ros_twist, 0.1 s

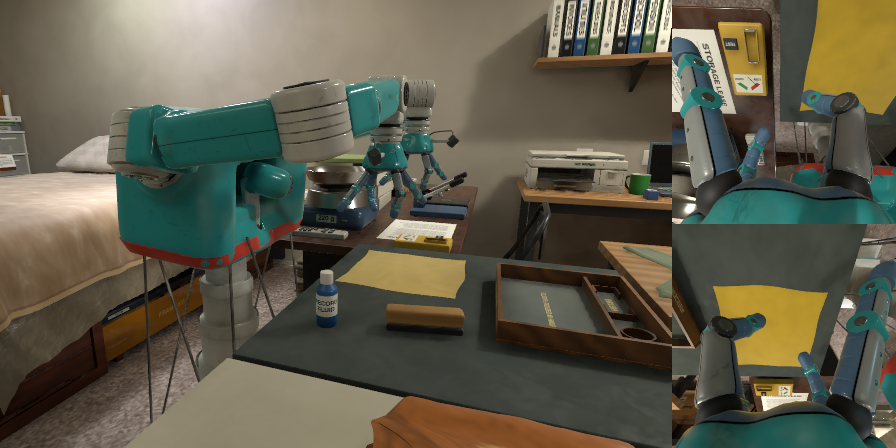R 392 -21 938, 0 0 -100, -73 68 0, 55, tips 0 -35 123, 94 0 110, 0 34 123, -94 0 111. L 403 243 954, 0 2 -100, 73 -68 -2, 54, tips 0 34 123, 94 0 111, 0 -34 123, -94 0 111. Base. Camera 589 -802 1095, -34 91 -23, 93 36 0

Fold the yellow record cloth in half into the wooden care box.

right_twist: {linear: {x: 0.047, y: -0.029, z: -0.081}, angular: {x: 0.00, y: 0.01, z: 0.67}}
right_gripper: {position: 0.056}
right_thumb: {thumb_x: 0.000, thumb_y: 0.000, thumb_z: 0.000}
right_index: {index_x: 0.000, index_y: 0.000, index_z: 0.000}
right_middle: {middle_x: 0.000, middle_y: 0.000, middle_z: 0.000}
right_ring: {ring_x: 0.000, ring_y: 0.000, ring_z: 0.000}
left_twist: {linear: {x: 0.027, y: -0.084, z: -0.080}, angular: {x: -0.02, y: 0.02, z: 0.67}}
left_gripper: {position: 0.056}
left_thumb: {thumb_x: 0.000, thumb_y: 0.000, thumb_z: 0.000}
left_index: {index_x: 0.000, index_y: 0.000, index_z: 0.000}
left_middle: {middle_x: 0.000, middle_y: 0.000, middle_z: 0.000}
left_ring: {ring_x: 0.000, ring_y: 0.000, ring_z: 0.000}
cmd_vel: {linear: {x: 0.000, y: 0.000}, angular: {z: 0.00}}
